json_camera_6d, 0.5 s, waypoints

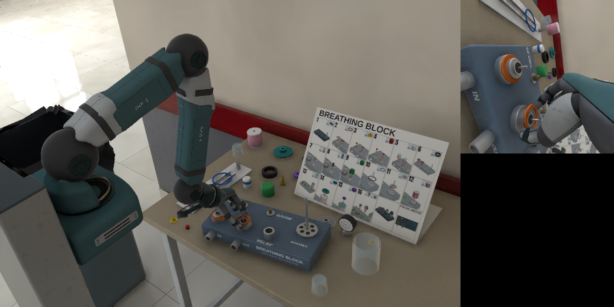R 34 191 1384, 61 74 30, 28 -55 79, 26, tips 15 17 124, 15 72 126, 6 45 63. Base. Camera 996, -12 -83 -54
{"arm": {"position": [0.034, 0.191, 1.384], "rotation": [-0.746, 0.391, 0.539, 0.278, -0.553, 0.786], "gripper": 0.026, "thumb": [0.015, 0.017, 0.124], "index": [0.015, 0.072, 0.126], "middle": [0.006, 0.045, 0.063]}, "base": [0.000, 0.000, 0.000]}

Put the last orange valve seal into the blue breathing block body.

{"arm": {"position": [0.035, 0.194, 1.385], "rotation": [-0.744, 0.388, 0.545, 0.285, -0.552, 0.783], "gripper": 0.011, "thumb": [0.016, 0.025, 0.123], "index": [0.016, 0.065, 0.124], "middle": [0.006, 0.045, 0.063]}, "base": [0.000, 0.000, 0.000]}
